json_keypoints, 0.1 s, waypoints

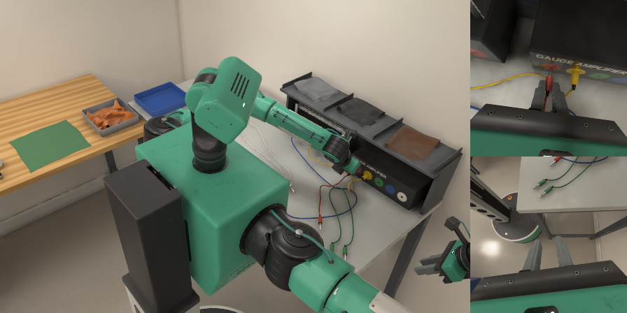R 443 -392 984, -10 59 -80, 99 15 -1, 26. L 693 22 893, 59 -1 -81, 0 -100 1, 13. Base. Camera -343 -571 1891, 49 59 -64, 77 -64 0
{"right": {"points": [454.8, -462.2, 1080.6, 420.4, -395.1, 984.5, 465.5, -388.3, 984.0]}, "left": {"points": [622.3, 23.0, 990.0, 692.8, 6.0, 892.9, 692.8, 38.5, 892.7]}, "base": [0.0, 0.0, 0.000]}

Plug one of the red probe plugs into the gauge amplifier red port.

{"right": {"points": [454.4, -462.1, 1080.6, 420.9, -394.8, 984.3, 466.0, -388.5, 983.8]}, "left": {"points": [630.3, 23.4, 992.9, 698.1, 11.8, 894.1, 698.3, 31.8, 893.9]}, "base": [0.2, 0.2, 0.000]}
